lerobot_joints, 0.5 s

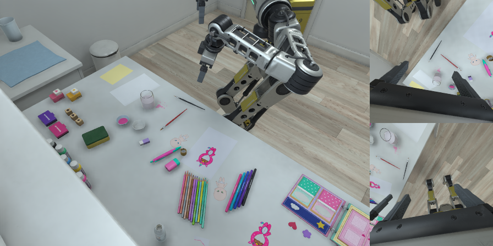R joints 112 5 -79 92 -67 102 -89, 337 52 345, 0 0 -100, 0 -100 0, 110. L joints 75 88 -59 130 105 -84 22, 333 288 242, 16 -28 -95, 36 91 -20, 110. Torso joints 358. Camera 430 1083 837, -1 -65 -76, -100 3 -1
{"right_j1.pos": 112.0, "right_j2.pos": 5.1, "right_j3.pos": -78.7, "right_j4.pos": 91.7, "right_j5.pos": -67.2, "right_j6.pos": 101.7, "right_j7.pos": -88.7, "right_grip.pos": 100, "left_j1.pos": 75.0, "left_j2.pos": 88.3, "left_j3.pos": -59.3, "left_j4.pos": 129.6, "left_j5.pos": 105.3, "left_j6.pos": -84.4, "left_j7.pos": 22.3, "left_grip.pos": 100, "t1.pos": 358.4}

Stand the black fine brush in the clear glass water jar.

{"right_j1.pos": 112.2, "right_j2.pos": 5.1, "right_j3.pos": -78.8, "right_j4.pos": 91.7, "right_j5.pos": -67.1, "right_j6.pos": 101.7, "right_j7.pos": -88.8, "right_grip.pos": 100, "left_j1.pos": 104.0, "left_j2.pos": 77.7, "left_j3.pos": -92.2, "left_j4.pos": 129.3, "left_j5.pos": 97.4, "left_j6.pos": -81.5, "left_j7.pos": 20.7, "left_grip.pos": 100, "t1.pos": 357.8}
